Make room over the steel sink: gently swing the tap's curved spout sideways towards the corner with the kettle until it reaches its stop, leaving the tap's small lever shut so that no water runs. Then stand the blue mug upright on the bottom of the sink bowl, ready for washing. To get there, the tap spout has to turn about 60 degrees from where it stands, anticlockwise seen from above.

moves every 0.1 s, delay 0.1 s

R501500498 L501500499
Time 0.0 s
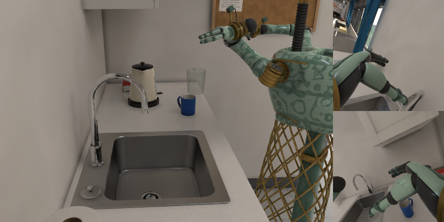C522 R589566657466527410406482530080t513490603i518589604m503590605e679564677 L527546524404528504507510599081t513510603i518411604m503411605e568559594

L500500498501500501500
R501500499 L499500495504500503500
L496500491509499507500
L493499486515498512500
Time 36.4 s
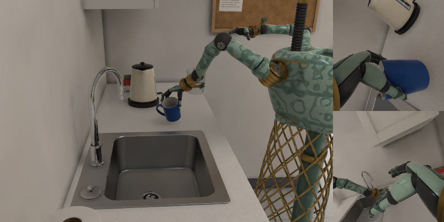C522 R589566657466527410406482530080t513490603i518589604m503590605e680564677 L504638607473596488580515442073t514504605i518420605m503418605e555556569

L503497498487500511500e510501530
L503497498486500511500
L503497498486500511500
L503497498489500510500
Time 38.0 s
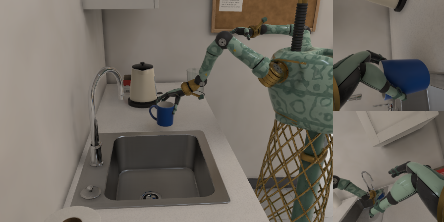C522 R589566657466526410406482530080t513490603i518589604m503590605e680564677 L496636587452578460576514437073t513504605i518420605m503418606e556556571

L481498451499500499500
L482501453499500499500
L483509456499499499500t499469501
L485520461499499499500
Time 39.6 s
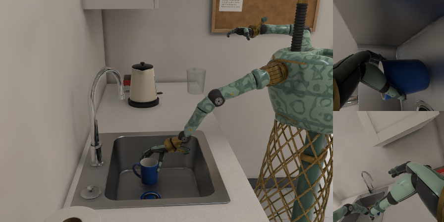C522 R589566656466527410406482530080t513490603i518589604m503590605e680564677 L479688551455579458577510437073t513504605i518420605m503418606e550611553

hold
hold
hold
L502502500t501480502i499513501m501510500
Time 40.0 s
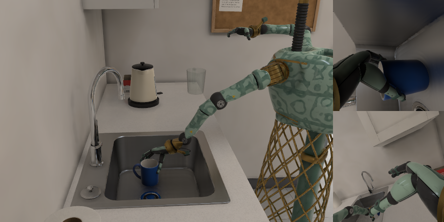C522 R590566657466527410406482530080t513490603i518589604m503590605e679564677 L480689551455579458577511437073t511504605i517420605m503418606e551613554

Lt500495501i500503500m500502500
Lt500501500i500499500m500499500
Lt500502499i500498500m500498500
Lt501503499i500497500m500497500
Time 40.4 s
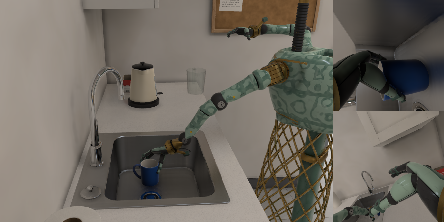C522 R590566657466526410406482530080t513490603i518589604m503590605e679564677 L480689551455579458577511437075t511506605i518418605m503417606e551614554

Lt501504499i500497501m500495500
Lt501512495i500488496m501489497
L503499500t501508496m501491496
hold
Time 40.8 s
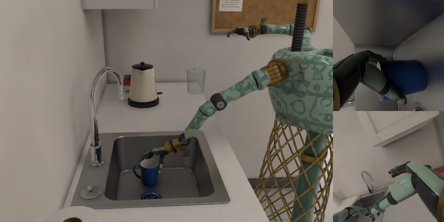C522 R589566657466527410406482530080t513490603i518589604m503590605e679564677 L479690551455579458577511437081t511511603i518413605m503411605e551614554

Lt502502499m500497498
L502494500t500501499
L501484500t498501500
L501472500t500501500
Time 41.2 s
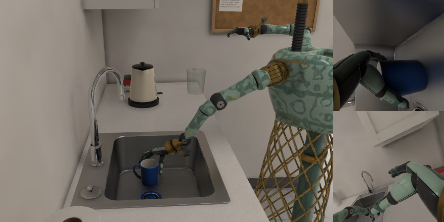C522 R589566657466527410406482530080t513490603i518589604m503590605e680564677 L480689551455579458577511437081t513516600i518405601m503405602e551613554

L503462500t501500500e489456485
L505455500
L507450501
L510449500
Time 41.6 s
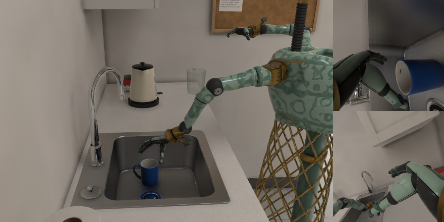C522 R589566657466527410406482530080t513490603i518589604m503590605e680564677 L480674552455579459577511437081t513517600i518405601m503404602e546594547

L514450500
L515452500
L514457500
L512467499499500500500
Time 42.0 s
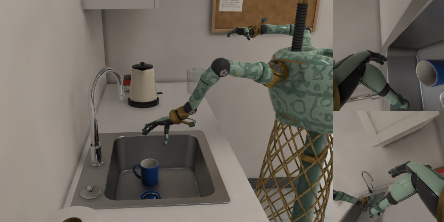C522 R589566656466527410406482530080t513490603i518589604m503590605e680564677 L485652552455579459577511437081t513516600i518405601m503404602e549573540

L507482499
L503494499
hold
hold
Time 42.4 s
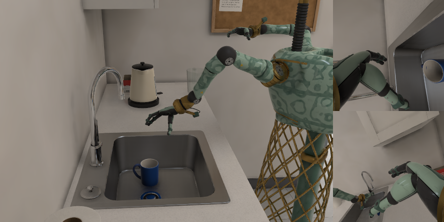C522 R589566657466527410406482530080t513490603i518589604m503590605e679564677 L489643552455579459577510436081t513516600i518405601m503404602e553565540

hold
hold
L502498501
L502498501
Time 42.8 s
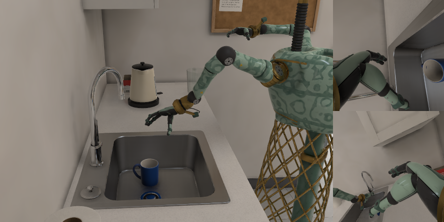C522 R589566656466527410406482530080t513490603i518589604m503590605e679564677 L488643552455579459577510437081t513516600i518405601m503404602e553565540

hold
hold
hold
hold
